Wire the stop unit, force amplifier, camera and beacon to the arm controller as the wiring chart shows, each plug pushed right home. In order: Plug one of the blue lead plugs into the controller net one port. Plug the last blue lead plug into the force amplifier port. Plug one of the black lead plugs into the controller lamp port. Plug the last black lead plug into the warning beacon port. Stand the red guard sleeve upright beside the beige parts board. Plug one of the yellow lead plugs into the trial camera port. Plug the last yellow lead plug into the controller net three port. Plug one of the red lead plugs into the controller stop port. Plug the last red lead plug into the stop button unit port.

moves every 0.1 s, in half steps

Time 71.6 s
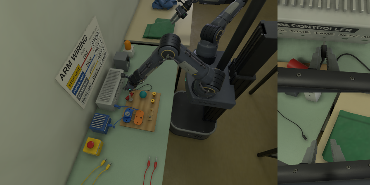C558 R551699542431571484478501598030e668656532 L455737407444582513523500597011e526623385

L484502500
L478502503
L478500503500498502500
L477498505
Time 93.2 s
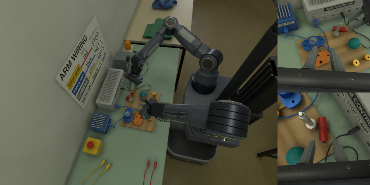C558 R469733399474591469423500564038e538657470 L485704350444571544561500579027e553601290

R490546482
R490544484500500500506
R493536485
R493528489
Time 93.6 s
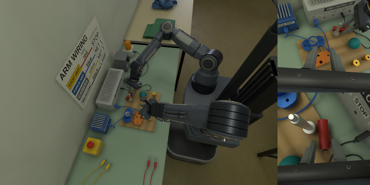C558 R467742396475591469423500564034e533663468 L485704350444571543561500579027e553601290

R497514495
hold
hold
R502500500500500500466
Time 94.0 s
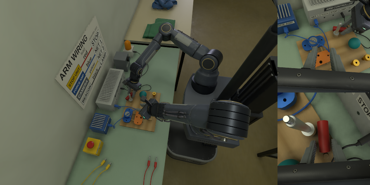C558 R466744395474591469423500564034e533664467 L485704350444571544561500579027e553601290

hold
hold
hold
hold
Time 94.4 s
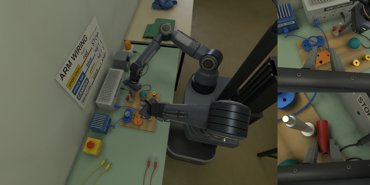C558 R466744395474591469423500564024e532665467 L485704350444571544561500579027e553601290

hold
hold
hold
R506470507
R511438514
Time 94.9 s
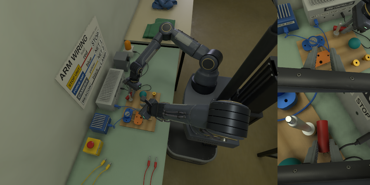C558 R467741396474591469423500564024e533664467 L485704350444571544561499579027e553601290

R517410521498498502500
R519404522495498505500
R519416520485492514500
R516436515475486524500 L501498504502498500504
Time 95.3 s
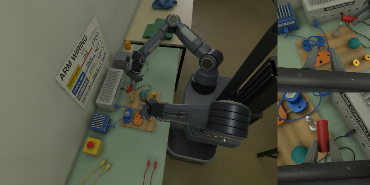C558 R470724400471589464421499562024e542655473 L485704350444570544561499579027e553601290

R514456509464482533500 L505488530508490492500
R513472501461480536500 L507476558517482484509
R512480499461480534500 L506466581524476480500
R512480499462482531500 L503464585528472477511e502486553
